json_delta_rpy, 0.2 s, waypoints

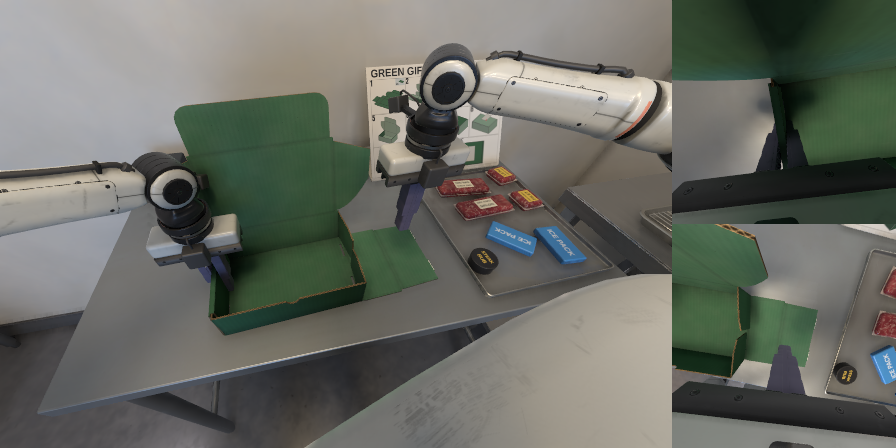R 394 -311 120, 2 1 -100, -19 -98 -2, 0. L 485 40 21, 0 1 -100, -21 -98 -1, 9. Base. Head -27 47. Camera 141 -36 491, 61 -31 -73, -46 -89 0

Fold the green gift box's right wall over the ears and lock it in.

{"right": {"position": {"x": -8.9, "y": -57.5, "z": -25.0}, "rotation": {"roll": -0.7, "pitch": 1.6, "yaw": -1.7}}, "left": {"position": {"x": -0.2, "y": 0.8, "z": -3.0}, "rotation": {"roll": 1.3, "pitch": -0.3, "yaw": -0.1}, "grip": 0.00}, "base": {"forward": -0.1, "left": 0.0, "turn_left": 0.0}}
